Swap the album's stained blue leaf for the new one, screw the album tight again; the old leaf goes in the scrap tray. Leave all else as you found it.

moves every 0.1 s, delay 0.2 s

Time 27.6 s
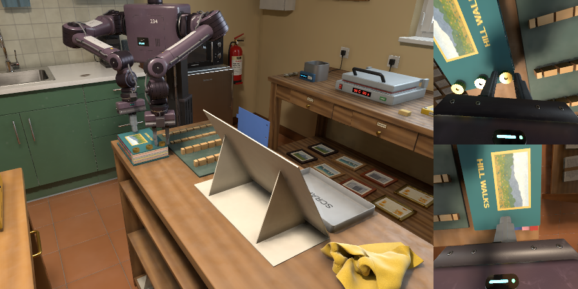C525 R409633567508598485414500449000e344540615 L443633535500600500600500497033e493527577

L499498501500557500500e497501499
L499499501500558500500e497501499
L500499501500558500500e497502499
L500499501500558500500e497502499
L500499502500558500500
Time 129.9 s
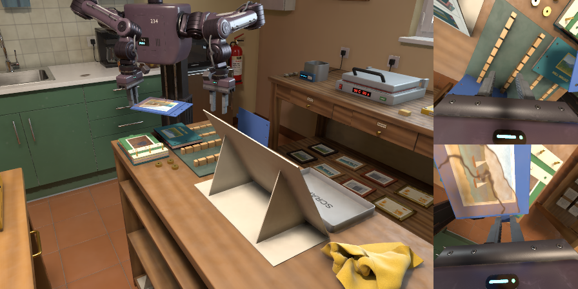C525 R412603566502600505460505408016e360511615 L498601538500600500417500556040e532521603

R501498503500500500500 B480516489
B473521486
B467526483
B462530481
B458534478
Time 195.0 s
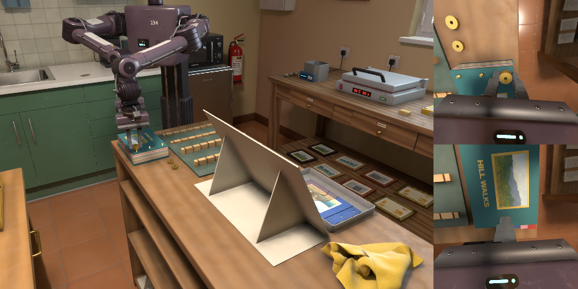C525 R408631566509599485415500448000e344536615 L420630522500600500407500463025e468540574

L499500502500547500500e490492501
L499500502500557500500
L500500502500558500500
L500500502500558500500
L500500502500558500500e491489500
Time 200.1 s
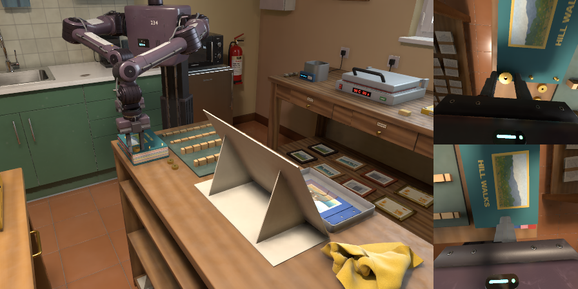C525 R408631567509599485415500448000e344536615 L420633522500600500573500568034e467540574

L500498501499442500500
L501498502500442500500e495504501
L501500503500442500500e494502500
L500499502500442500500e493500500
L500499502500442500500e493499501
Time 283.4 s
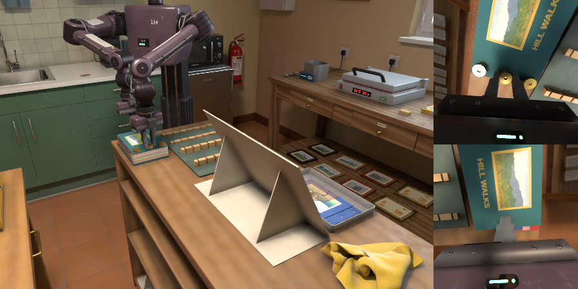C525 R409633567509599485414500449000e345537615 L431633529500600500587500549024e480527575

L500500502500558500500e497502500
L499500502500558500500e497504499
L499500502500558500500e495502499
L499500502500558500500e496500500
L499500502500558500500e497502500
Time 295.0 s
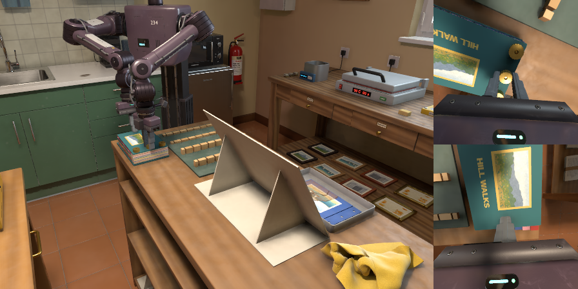C525 R409633567509599485414500449000e345537615 L431633529500600500554500416024e480527575

L500499502500557500500e497504499
L500499502500558500514
L500499502500558499509
L500499502500554499500
L500498501500533500500
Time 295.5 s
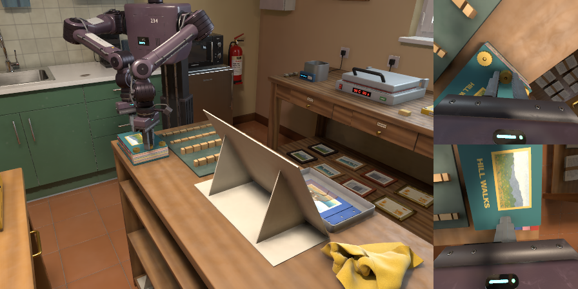C525 R409633567509599485414500449000e345536615 L431633529500600500458500409024e479526575

L500498501500511500500
hold
hold
hold
hold
L499499502500475500500
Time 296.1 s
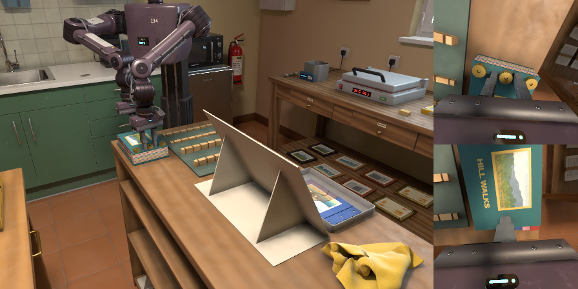C525 R409633567509599485414500449000e345536615 L431633529500600500426500433033e477523575

L499499502500450500500e508522498
L501500501500443500500
L501500501500442500500
L500499502500442500500
L500499502500442500500e500511500
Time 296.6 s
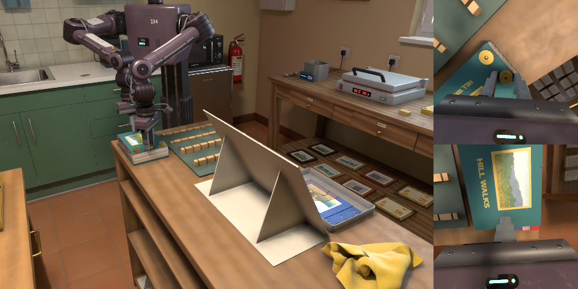C525 R409633567509599485414500449000e345536615 L431633529500600500487500401033e481529574

L499499502499442500500
L499499502499442499500
L500499502500442500500
L500499501500442500500
L500499502500442500500e496507499
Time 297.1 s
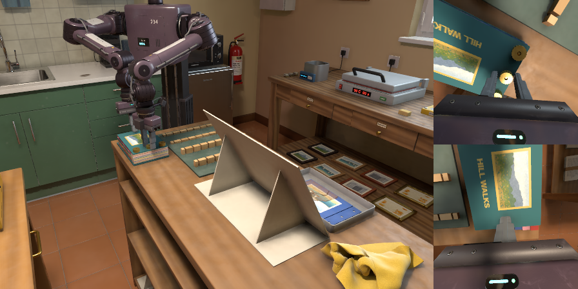C525 R409633567509599485414500449000e345537615 L431633529500600500584500446033e483536575

L499499502500442500500e494500499
L499498501500442500500e494496500
L499499502500442500500
L500499502500442500500e495502498
L501500502500442500500e495498499
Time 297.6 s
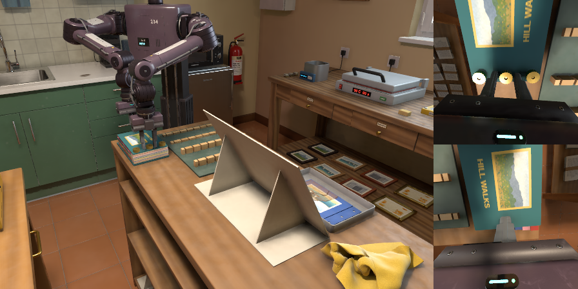C525 R409633567509599485414500449000e345536615 L431633529500600500585500552033e484538575

L499498502499443500500e496499499
L500499503500442500500e496501499
L500499502500441500500e495502499
L500499501500442500500e494503498
L499500502500442500500e494501499
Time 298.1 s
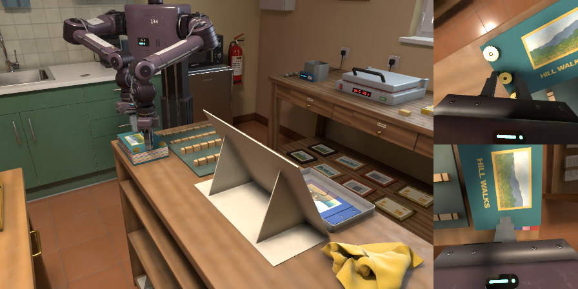C525 R409633567509599485414500449000e345536615 L431633529500600500490500600033e484538575

L499499502500442500500
R499501501 L500498502500442500500e495503498
R498503501499499500500 L501499502500442500481e495500499
R498504502 L499498501500442500500
R499503502 L499499502500450500500
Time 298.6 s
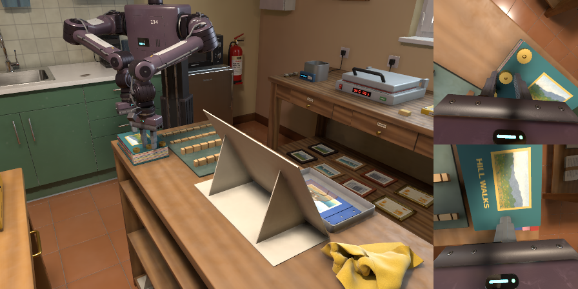C525 R409633567509599485414500449000e345537615 L432633529500600500406500535033e484538575

L500500502500491500500
L500500501500534500500
L500500501500553500500e493488499
L499500501500557500500
L499500501500557500500
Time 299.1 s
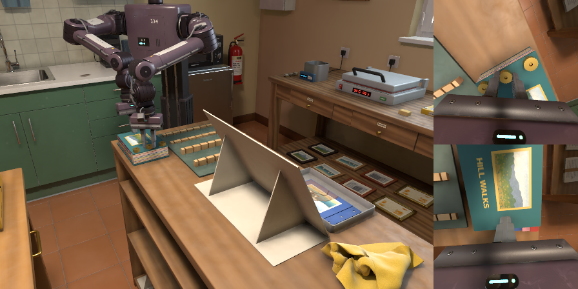C525 R409634567509598484415499448000e345537615 L432633529500600500404500529023e484538575

L499500501500557500500
L499500501500557500500e492490499
L499500501500552500500
L499500502500532500500
L499500502500511500500
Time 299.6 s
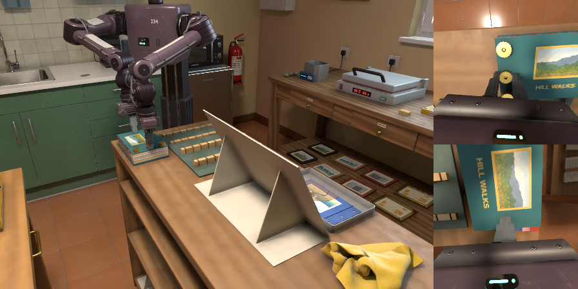C525 R409634567509598485415499448000e345537615 L432633529500600500471500596023e482533574

hold
hold
L498500502500515500500
L498500502500531500500e491492500
L498500502500535500500
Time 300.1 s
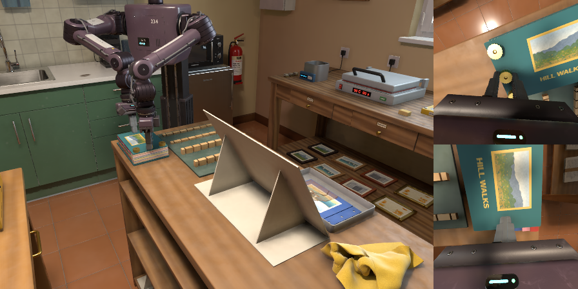C525 R409634567509598485415499448000e345537615 L432633529500600500500500600023e481531574

L498500502500536500500e495499500
L499500502500536500500
L499500502500536500500e498505499
L499500503500536500500
L499500503500536500500e498503499
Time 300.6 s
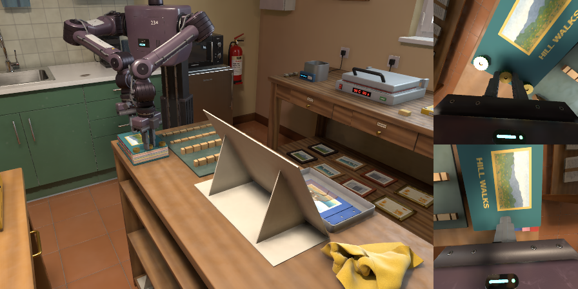C525 R409634567509598485415500448000e345538615 L432633529500600500558500581023e480528575

L499500503500536500500
L499500503500536500500e496503500
L499500503500536500500
L499499503500536500500e496503500
L499499503500536500500e498504499
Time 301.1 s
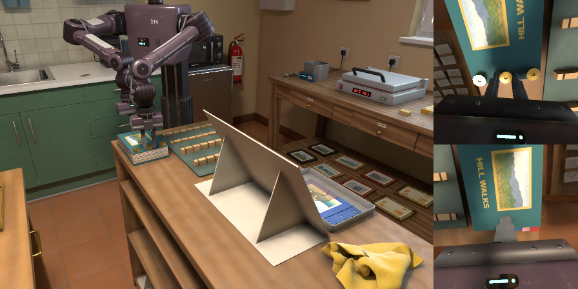C525 R409634567509598485415500448000e345537615 L431633529500600499598500518023e480528575

L499499503500536500500e497505499
L500499503500536500500
L500499503500536499500e495503500
L500499503500536499500
L500499503501536500500e496503499
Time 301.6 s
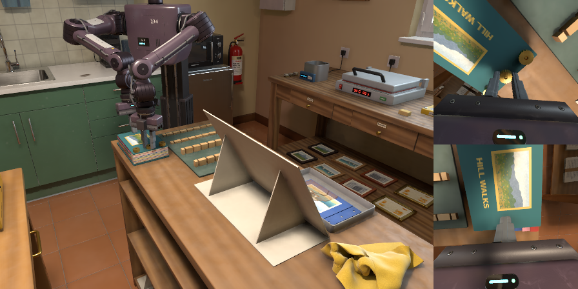C525 R409634567509598485415500448000e345537615 L431633529500600499590500457023e480528575

L500499503501536500500
L500499503500535500500e495501500
L500499502500536499500e498506499
L500499502500536499500
L500499502500535500500e497501499
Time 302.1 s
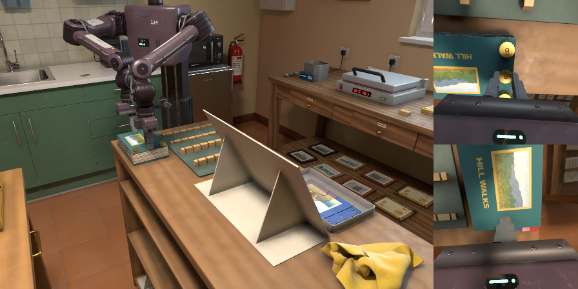C525 R409634567509598485415500448000e345537615 L431633529500600500541500409023e480528575

L501499502500536500500
L501499502500536500500e497504500
L500499502500536499500
L500499502500536499500
L500499501500536500500
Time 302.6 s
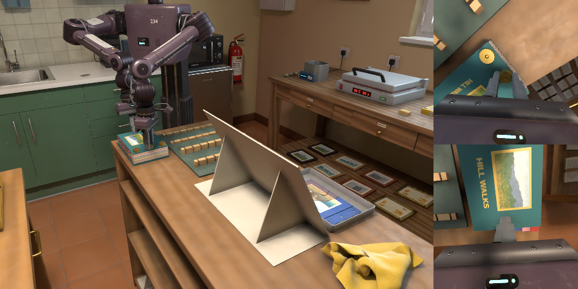C525 R409634567509598485415500448000e345537615 L431633529500600500473500404023e480528574

L500499501500536500500
L500499501500533499500
L500499501500520499500
hold
L500499501500501500500
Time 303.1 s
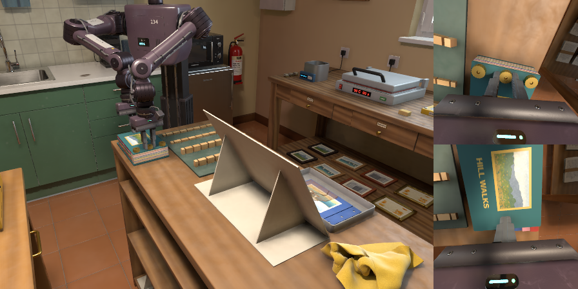C525 R409634567509598485415500448000e345537615 L431633529500600500420500441023e478524575

hold
L500499501500500500514
L500499501500500500510
hold
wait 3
L500499501500496500500
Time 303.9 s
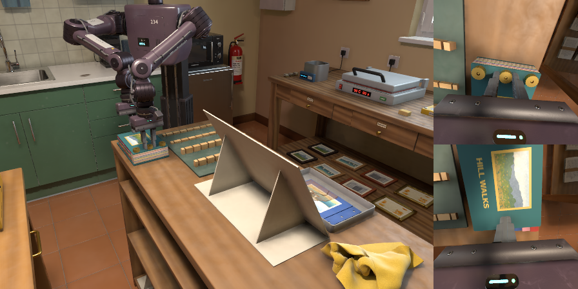C525 R409634567509598485415500448000e345537615 L431633529500600500419500441033e478524575

L500499501500475500500
L499500502500453500500
L499500502500444500500
L500499501500442500500
L500499501500442500500
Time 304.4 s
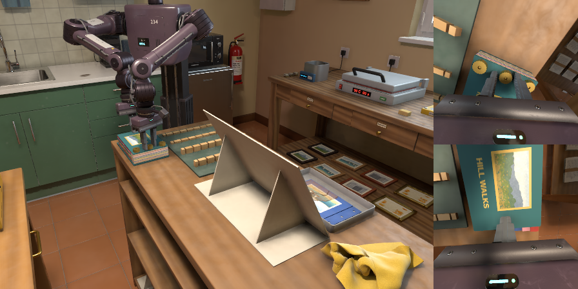C525 R409634567509598485415500448000e345537615 L431633529500600500456500410033e480528574

L499500502500442500500
L500500502500442500500
L500499502500442500500
L499499501500442500500
L499499501500442500500e497510499
